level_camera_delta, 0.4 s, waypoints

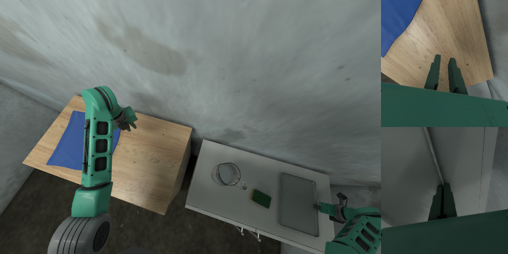R 705 836 -150, 1 100 0, 96 -1 -29, 2. L -285 583 227, 0 100 0, 88 0 47, 18. Base. Head 17 68. Camera 838, 0 93 37, 100 0 0

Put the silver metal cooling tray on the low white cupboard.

R500498500500500500524 L500500500 B500500500
